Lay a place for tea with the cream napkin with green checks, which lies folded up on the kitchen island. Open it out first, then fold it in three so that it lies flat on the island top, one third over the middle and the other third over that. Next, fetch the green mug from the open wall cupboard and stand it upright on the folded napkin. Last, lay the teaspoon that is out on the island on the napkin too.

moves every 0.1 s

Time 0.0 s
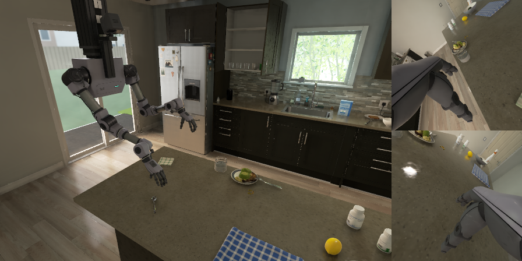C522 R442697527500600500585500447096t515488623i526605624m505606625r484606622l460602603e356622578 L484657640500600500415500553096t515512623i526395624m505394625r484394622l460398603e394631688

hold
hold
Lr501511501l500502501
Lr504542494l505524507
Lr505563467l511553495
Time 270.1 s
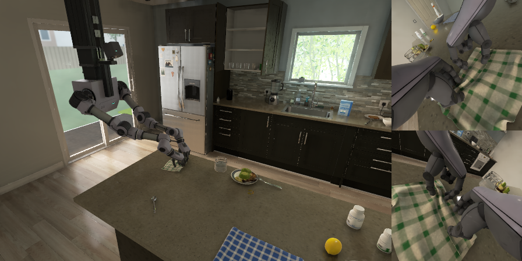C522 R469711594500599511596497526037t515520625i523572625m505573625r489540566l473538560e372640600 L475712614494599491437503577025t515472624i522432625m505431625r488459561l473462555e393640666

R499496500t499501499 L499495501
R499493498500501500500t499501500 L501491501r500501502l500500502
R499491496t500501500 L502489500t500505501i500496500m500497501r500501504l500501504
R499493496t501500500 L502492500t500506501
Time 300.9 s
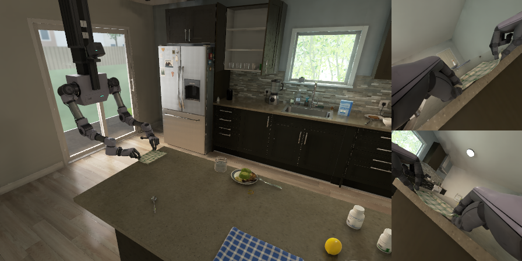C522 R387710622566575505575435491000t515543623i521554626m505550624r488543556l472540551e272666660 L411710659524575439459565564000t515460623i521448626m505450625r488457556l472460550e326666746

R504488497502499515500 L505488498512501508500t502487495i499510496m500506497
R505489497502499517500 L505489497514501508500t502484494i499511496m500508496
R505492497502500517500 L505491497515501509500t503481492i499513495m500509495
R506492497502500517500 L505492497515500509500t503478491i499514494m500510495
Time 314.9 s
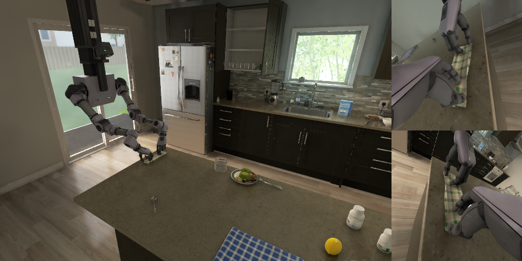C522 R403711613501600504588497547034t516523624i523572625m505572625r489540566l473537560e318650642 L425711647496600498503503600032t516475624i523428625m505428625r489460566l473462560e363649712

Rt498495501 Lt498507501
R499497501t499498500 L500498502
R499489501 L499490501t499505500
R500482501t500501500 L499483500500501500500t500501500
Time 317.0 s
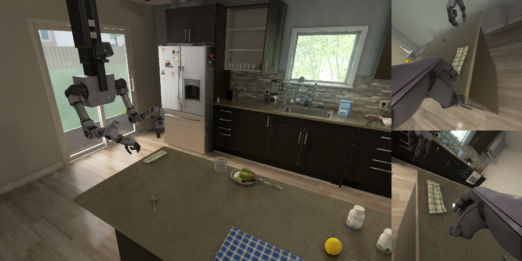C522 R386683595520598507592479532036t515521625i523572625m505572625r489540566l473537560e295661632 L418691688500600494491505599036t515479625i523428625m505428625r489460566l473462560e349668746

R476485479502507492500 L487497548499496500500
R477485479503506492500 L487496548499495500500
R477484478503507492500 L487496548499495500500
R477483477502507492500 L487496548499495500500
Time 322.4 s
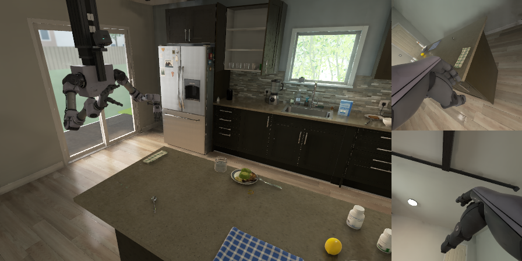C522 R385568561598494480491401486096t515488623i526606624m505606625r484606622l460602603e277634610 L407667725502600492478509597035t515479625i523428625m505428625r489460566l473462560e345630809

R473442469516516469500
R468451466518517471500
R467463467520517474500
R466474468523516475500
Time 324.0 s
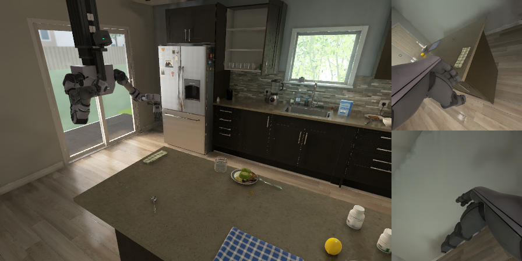C522 R353565531552515416415496447096t515488623i526606624m505606625r484606622l460602603e297620603 L407667725502600492478509597035t515479625i523428625m505428625r489460566l473462560e345630809

R501508504509500500500
R501505503506500500500
R500502501
hold
hold
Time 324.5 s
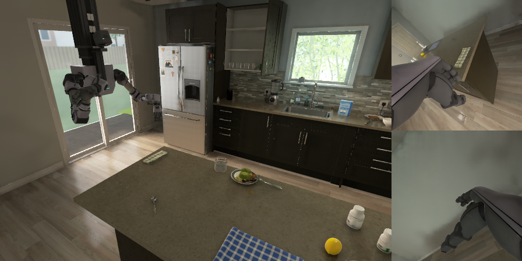C522 R354567532552521417415500447096t515488623i526606624m505606625r484606622l460602603e298619603 L407667725502600492478509597035t515479625i523428625m505428625r489460566l473462560e345630809

R500500500
hold
B501501502
B506503506
B512506513
B519510520
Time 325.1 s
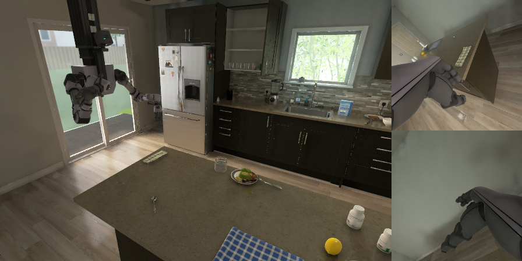C522 R359567533553521418416500445096t515488623i526606624m505606625r484606622l460602603e303619603 L409667727502600492476509597035t515479625i523428625m505428625r489460566l473462560e346630810

B526514528
B531518534
B537521540
B542523545
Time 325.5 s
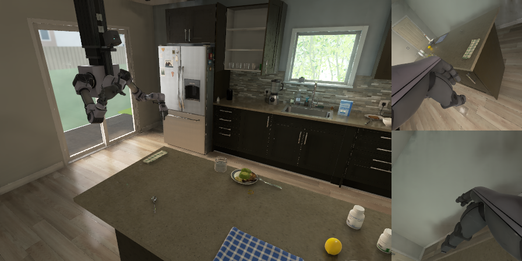C522 R392567541561521424422500438096t515488623i526606624m505606625r484606622l460602603e328619605 L422667739503600492467509594035t515479625i523428625m505428625r489460566l473462560e351630815

B546526550
B550529555
B553532559
B556534563
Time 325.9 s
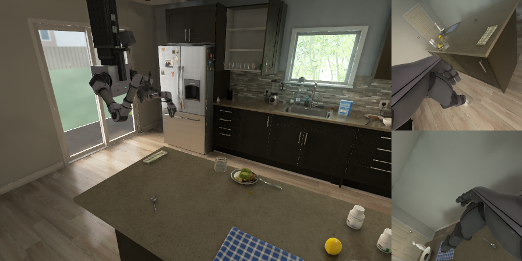C522 R442567561572521434433500426096t515488623i526606624m505606625r484606622l460602603e369619614 L441666761504600492452509587035t515479625i523428625m505428625r489460566l473462560e358630825

B560536567
B562536568
B562537568
B563538570
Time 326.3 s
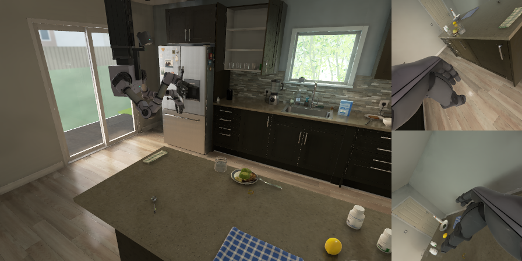C522 R500567597584521450449500414096t515488623i526606624m505606625r484606622l460602603e418619634 L459667792506600493435509576035t515479625i523428625m505428625r489460566l473462560e365630839

B563538570
B560536567
B560536567
B557534564
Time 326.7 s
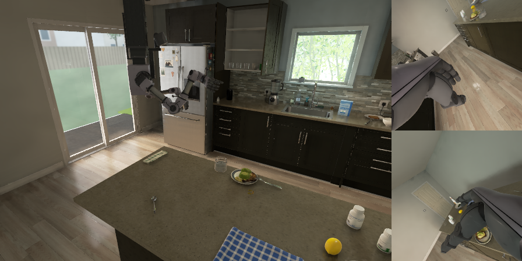C522 R551567645593521468468500405096t515488623i526606624m505606625r484606622l460602603e463619665 L470667828507600495421509561035t515479625i523428625m505428625r489460566l473462560e368630854

B555532561
B553531558
B549529554
B544525549
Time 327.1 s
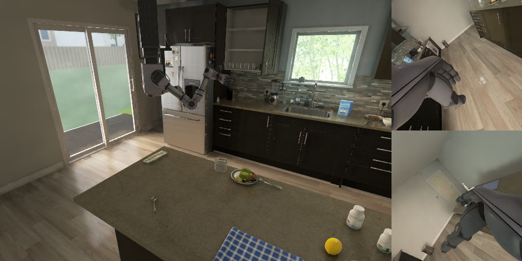C522 R585567693597521485485500401096t515488623i526606624m505606625r484606622l460602603e495619697 L474666859508600496412509546035t515479625i523428625m505428625r489460566l473462560e369630867

B538521542
B533518536
B529516531
B523512524
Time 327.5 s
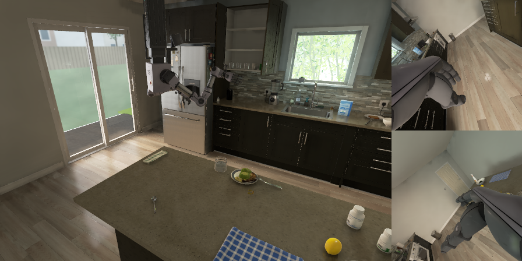C522 R603567727598521496496500400096t515488623i526606624m505606625r484606622l460602603e513619721 L473666880508600497407509536035t515479625i523428625m505428625r489460566l473462560e368630875

B516509517
B509505510
B504501505
B504498505
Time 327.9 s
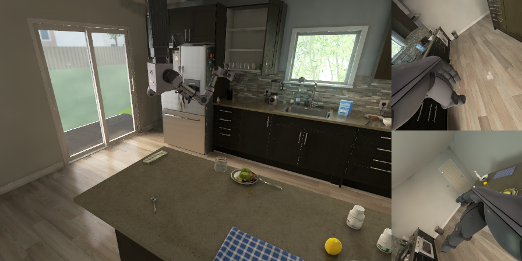C522 R607567738598521500500500400096t515488623i526606624m505606625r484606622l460602603e518619729 L472666886508600497406509533035t515479625i523428625m505428625r489460566l473462560e368630877

B509494510
B517491518
B524487525
B530484532
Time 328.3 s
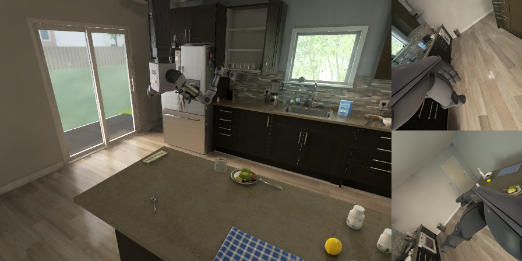C522 R616567747598521505505500400096t515488623i526606624m505606625r484606622l460602603e527619733 L474667888508600498404509528035t515479625i523428625m505428625r489460566l473462560e370630874

B535481538
B540478542
B546475548
B550474553
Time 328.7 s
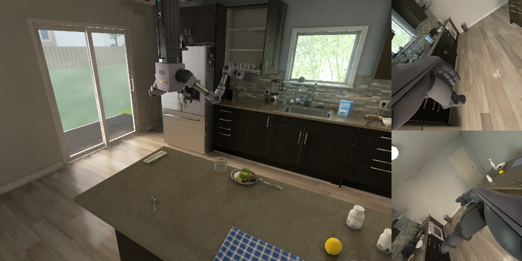C522 R637567772596521517517500401096t515488623i526606624m505606625r484606622l460602603e551619747 L478667893509600499402509516035t515479625i523428625m505428625r489460566l473462560e377630868

B553472557
B558470562
B560469564
B563468566
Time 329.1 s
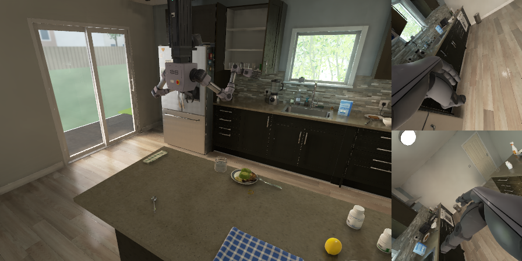C522 R661567812592521534535500406096t515488623i526606624m505606625r484606622l460602603e581619772 L483667903509600500400509498035t515479625i523428625m505428625r489460566l473462560e388630859

B564467567
B565467569
B566467570
B564468568
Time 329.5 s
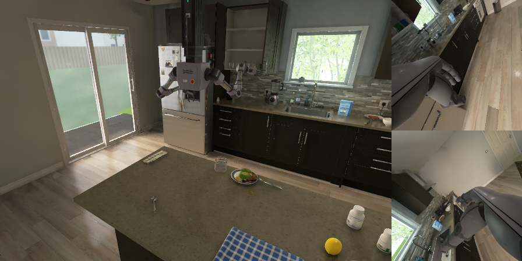C522 R680567861583521552553500415096t515488623i526606624m505606625r484606622l460602603e608619806 L487666915509600502403509478035t515479625i523428625m505428625r489460566l473462560e402630853

B564467568
B560469564
B558470561
B556471559
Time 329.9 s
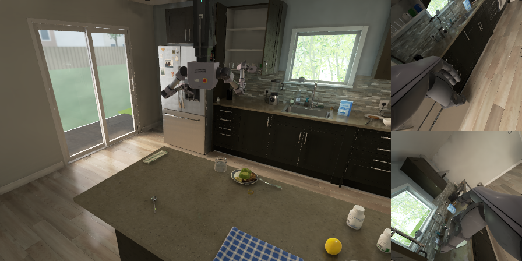C522 R687567911572521567568500427096t515488623i526606624m505606625r484606622l460602603e628619843 L487667926508600503409509459035t515479625i523428625m505428625r489460566l473462560e417630849

B553472556
B547475551
B542478546
B536480539
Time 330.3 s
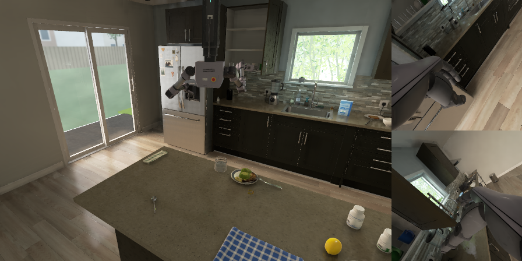C522 R686567952560521577579500438096t515488623i526606624m505606625r484606622l460602603e638619876 L487667936507600505417509445035t515479625i523428625m505428625r489460566l473462560e429630848

B531483533
B525486528
B520489522
B513492514
